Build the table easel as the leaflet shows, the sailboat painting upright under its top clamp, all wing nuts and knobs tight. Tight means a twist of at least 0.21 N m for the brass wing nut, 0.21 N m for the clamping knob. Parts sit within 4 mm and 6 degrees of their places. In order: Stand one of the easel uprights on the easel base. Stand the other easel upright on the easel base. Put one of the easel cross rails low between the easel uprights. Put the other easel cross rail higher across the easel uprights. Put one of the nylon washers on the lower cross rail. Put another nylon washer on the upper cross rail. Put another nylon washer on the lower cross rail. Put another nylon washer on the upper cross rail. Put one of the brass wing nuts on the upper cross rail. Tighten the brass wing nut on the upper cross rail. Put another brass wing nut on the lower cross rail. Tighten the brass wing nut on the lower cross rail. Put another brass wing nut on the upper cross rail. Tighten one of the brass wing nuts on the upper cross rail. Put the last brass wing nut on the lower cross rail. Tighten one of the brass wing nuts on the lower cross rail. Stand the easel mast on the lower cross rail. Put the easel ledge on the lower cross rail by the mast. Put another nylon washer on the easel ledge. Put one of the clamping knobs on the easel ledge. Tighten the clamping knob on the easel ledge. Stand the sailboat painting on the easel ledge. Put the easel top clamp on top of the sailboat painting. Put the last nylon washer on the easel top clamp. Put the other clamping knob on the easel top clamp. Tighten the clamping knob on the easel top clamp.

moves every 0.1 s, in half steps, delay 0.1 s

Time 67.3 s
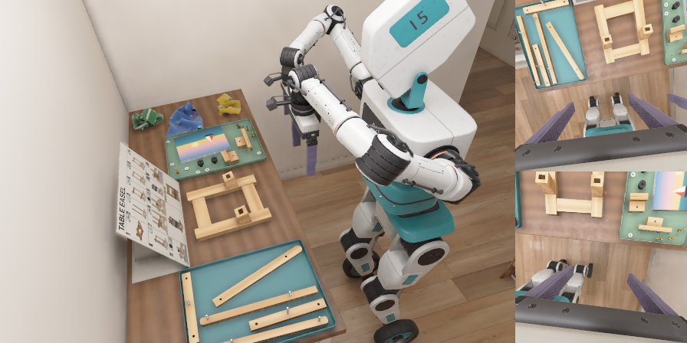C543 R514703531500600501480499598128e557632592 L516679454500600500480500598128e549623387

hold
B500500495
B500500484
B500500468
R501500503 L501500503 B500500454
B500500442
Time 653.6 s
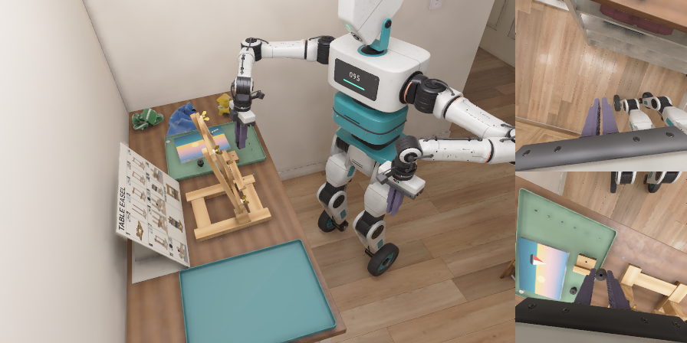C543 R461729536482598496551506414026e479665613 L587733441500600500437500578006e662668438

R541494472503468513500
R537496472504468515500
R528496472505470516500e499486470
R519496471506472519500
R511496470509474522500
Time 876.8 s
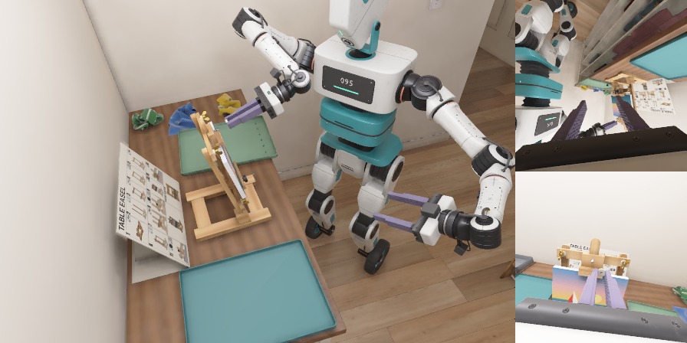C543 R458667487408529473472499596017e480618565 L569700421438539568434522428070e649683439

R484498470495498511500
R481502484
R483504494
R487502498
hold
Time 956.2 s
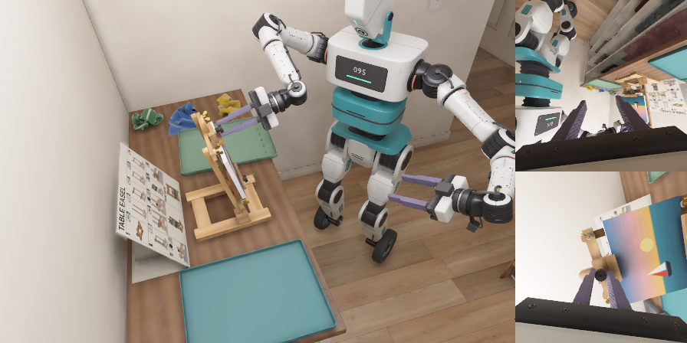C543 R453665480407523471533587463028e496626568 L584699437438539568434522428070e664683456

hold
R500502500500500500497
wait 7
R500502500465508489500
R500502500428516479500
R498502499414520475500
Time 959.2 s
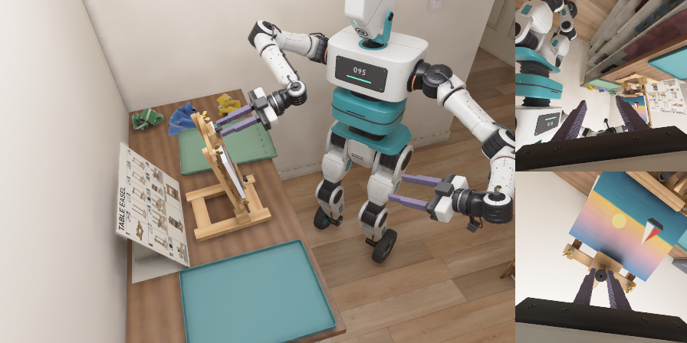C543 R453665480407523471536538415027e492632569 L584699437438539568434522428070e664683456

R503500499492502498500
hold
R500500500496500498500
hold
hold
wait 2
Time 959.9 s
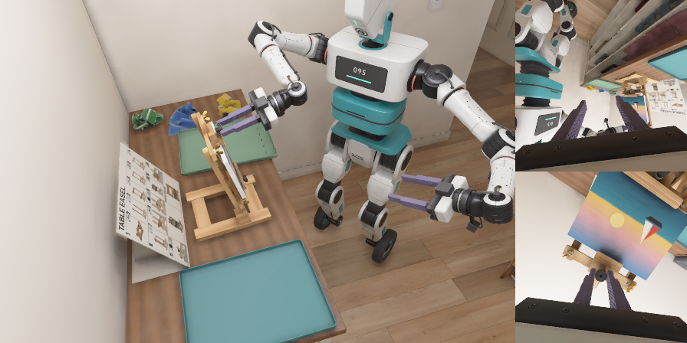C543 R453665480407522471536535413027e492632568 L584699437438539568434522428070e664683456

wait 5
R500500500494502499500
R500500500490502497500
hold
hold
hold
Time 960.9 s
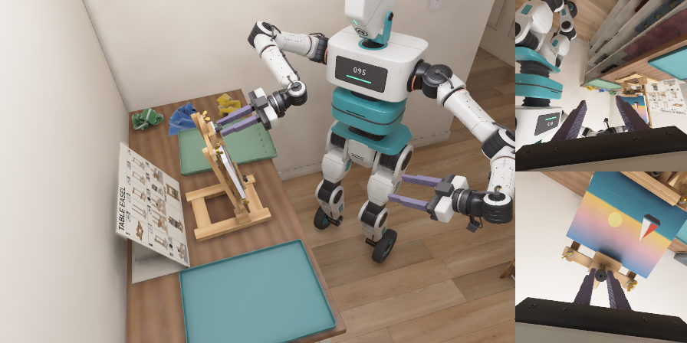C543 R453665480407522471535532412027e491632568 L584699437438539568434522428070e664683456

hold
hold
hold
R500500500498500499500
R498500499498500499515
hold
R500500500
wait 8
R500500500471506492500
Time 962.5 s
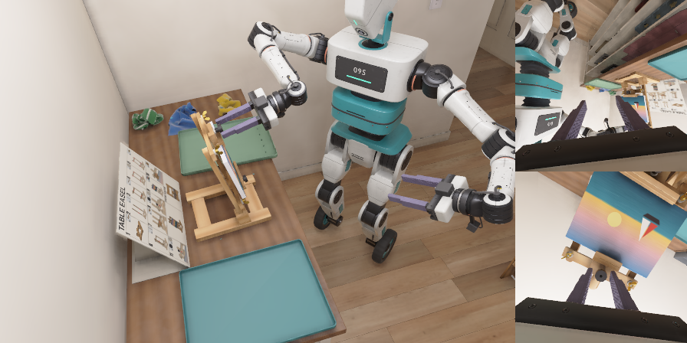C543 R453665480407522471535531412042e491633569 L584699437438539568434522428070e664683456

R500500500447512485492
R500500500462510490500
hold
R501500498498500499492
R500500500
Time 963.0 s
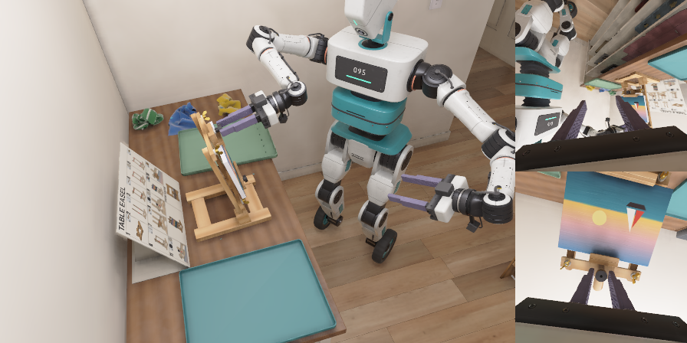C543 R453665480407522471531505405034e490635568 L583699437438539568434522428070e664683456

R500500500500500500492
hold
R500500500500500500492
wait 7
R500500500496502500500
R500500500492502498500
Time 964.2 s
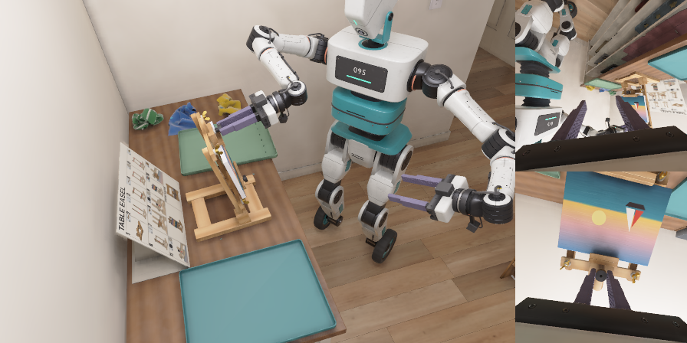C543 R453665480407522471531504405026e489635569 L584699437438539568434522428070e664683456

R500500500488502496500
R500500500488502496500
hold
hold
hold
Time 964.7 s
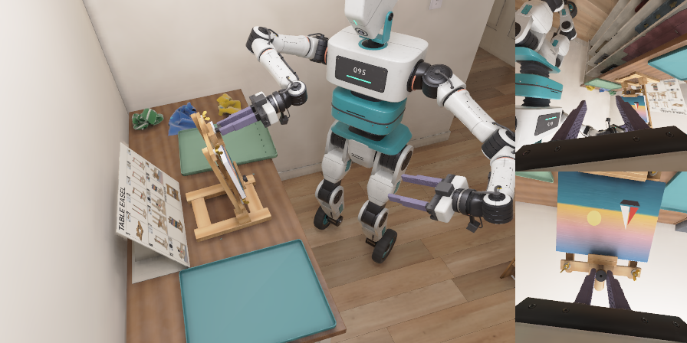C543 R453665480407522470530496405025e489636569 L584699437438539568434522428070e664683456

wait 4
R500500500492502498500
R500500500487504495500
R500500500488502496500
hold
hold
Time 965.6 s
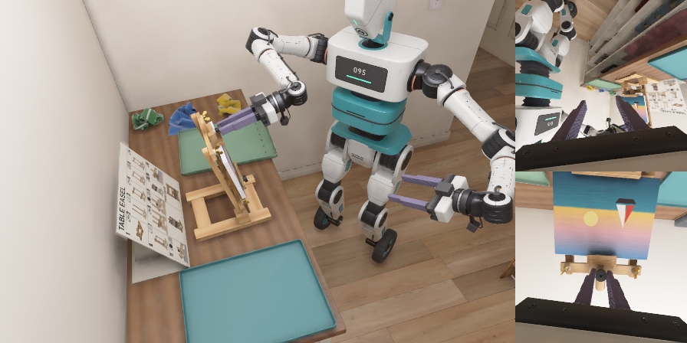C543 R453665480407522470528490405025e489637569 L584699437438539568434522428070e664683456

hold
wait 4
R501498498490502497500
R501498498485504495500
hold
hold
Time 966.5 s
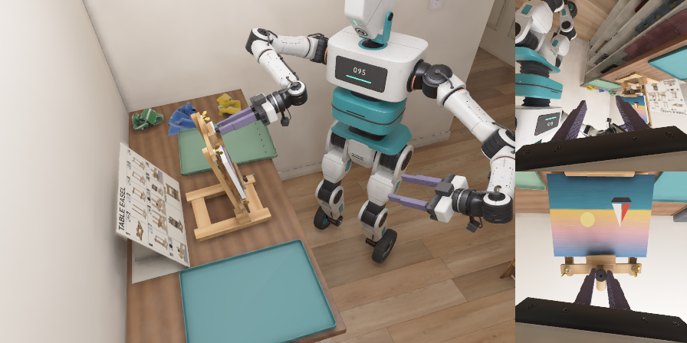C543 R453665480407522471526484405025e488638568 L583699437438539568434522428070e664683456

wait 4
R502498501497500501500
hold
hold
R500498500490502497500
R500498500484504496500
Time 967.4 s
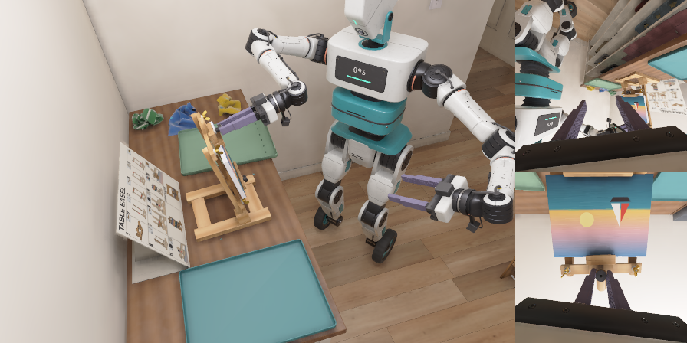C543 R453665480407522471526484405025e488638568 L583699437438539568434522428070e664683456

hold
R500498500494502499500
hold
hold
hold
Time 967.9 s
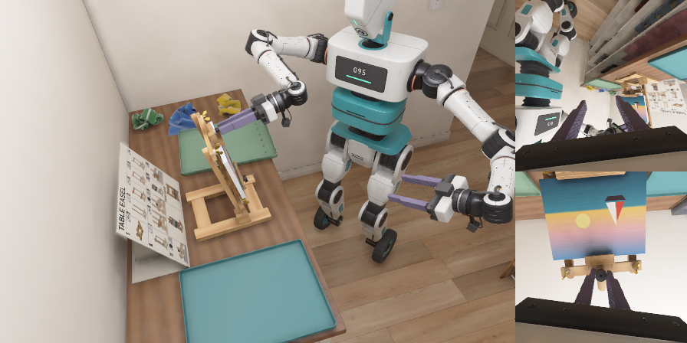C543 R453665480407522471524477406025e488639568 L583699437438539568434522428070e664683456

hold
R502496501
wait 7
R502496501500500500517
hold
hold
hold
hold
R500504500500500500500
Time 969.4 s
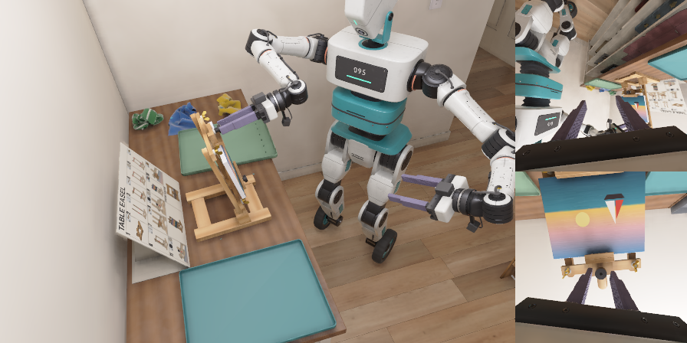C543 R453664481407522471524476406042e488638568 L584699437438539568434522428070e664683456

hold
hold
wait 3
R498502499
hold
R500502500
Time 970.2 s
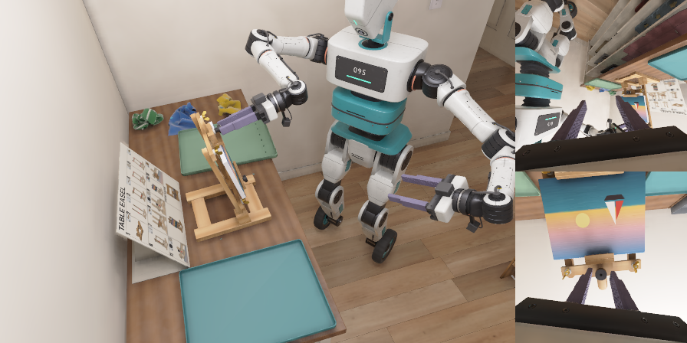C543 R453665480407522471524476406042e488639568 L584699437438539568434522428070e664683456

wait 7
R500500500500500500493
hold
hold
R500500500500500500504
hold
R500500500500500500493
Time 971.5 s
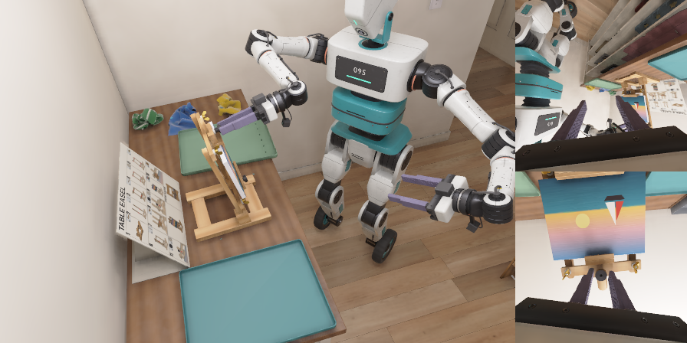C543 R453665480407522471524476406035e488639568 L584699437438539568434522428070e664683456

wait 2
R500500500500500500504
R500500500500500500504
R500500500500500500504
R500500500500500500504
R500500500500500500504
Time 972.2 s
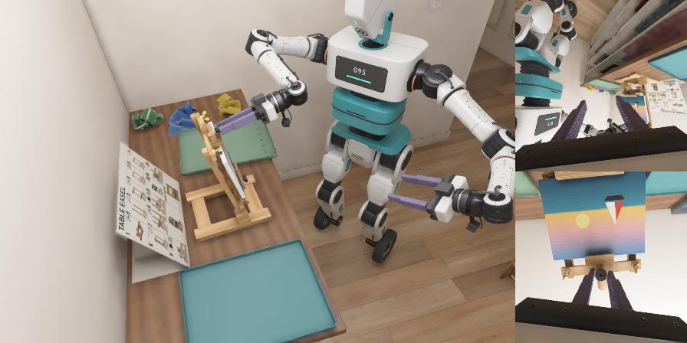C543 R453665480407522471524476406025e488639568 L584699437438539568434522428070e664683456

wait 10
R500500500496502498500
R500502500492502498500
R499502502492502498500
hold
hold
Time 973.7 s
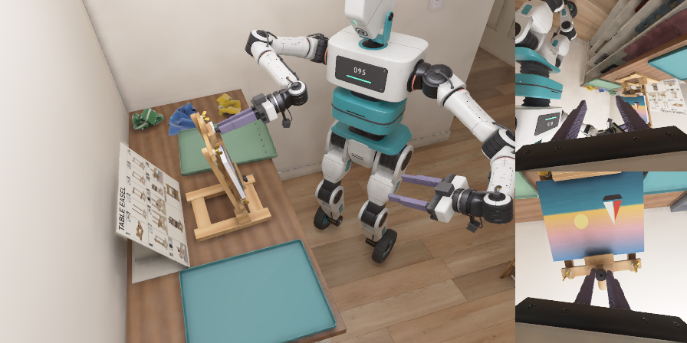C543 R453665481407522471523473406025e488639568 L584699437438539568434522428070e664683456

R498502499
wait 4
R499502502493502496500
R499502502488502496500
hold
hold
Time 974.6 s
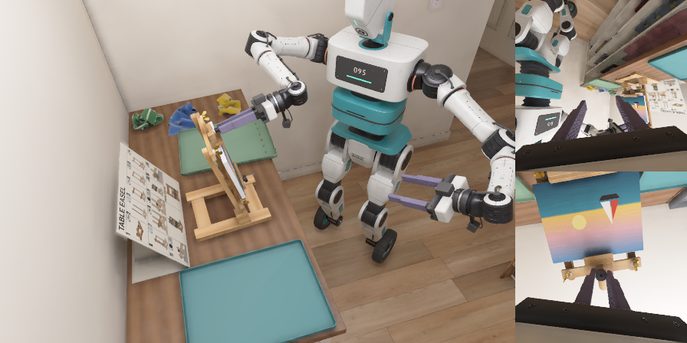C543 R453665481407521470522469408025e487640568 L584699437438539568434522428070e664683456

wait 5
R500502500498500499517
hold
hold
hold
hold
R500498500
